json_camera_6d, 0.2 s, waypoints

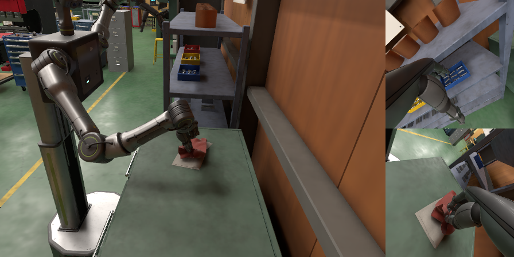R -18 84 1048, 25 83 50, -15 -47 87, 0, tips 18 55 147, 28 74 148, 7 70 148, -12 51 67, -26 49 61. L -256 -621 1594, -5 88 47, -100 -5 0, 114, tips 18 13 147, 25 -124 148, 5 -125 149, -15 -125 145, -33 -123 122. Camera 1707, 5 -88 -47
{"right": {"position": [-0.018, 0.084, 1.048], "rotation": [-0.956, 0.294, -0.004, -0.149, -0.475, 0.867], "gripper": 0.000, "thumb": [0.018, 0.055, 0.147], "index": [0.028, 0.074, 0.148], "middle": [0.007, 0.070, 0.148], "ring": [-0.012, 0.051, 0.067], "little": [-0.026, 0.049, 0.061]}, "left": {"position": [-0.256, -0.621, 1.594], "rotation": [-0.021, 0.468, -0.884, -0.999, -0.052, -0.003], "gripper": 0.114, "thumb": [0.018, 0.013, 0.147], "index": [0.025, -0.124, 0.148], "middle": [0.005, -0.125, 0.149], "ring": [-0.015, -0.125, 0.145], "little": [-0.033, -0.123, 0.122]}}

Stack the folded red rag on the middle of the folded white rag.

{"right": {"position": [-0.018, 0.085, 1.046], "rotation": [-0.901, 0.433, -0.034, -0.235, -0.420, 0.877], "gripper": 0.000, "thumb": [0.020, 0.074, 0.139], "index": [0.026, 0.066, 0.146], "middle": [0.007, 0.061, 0.144], "ring": [-0.012, 0.051, 0.067], "little": [-0.025, 0.048, 0.061]}, "left": {"position": [-0.257, -0.621, 1.594], "rotation": [-0.021, 0.469, -0.883, -0.999, -0.052, -0.003], "gripper": 0.114, "thumb": [0.018, 0.013, 0.147], "index": [0.025, -0.124, 0.148], "middle": [0.005, -0.124, 0.149], "ring": [-0.015, -0.125, 0.145], "little": [-0.033, -0.123, 0.122]}}
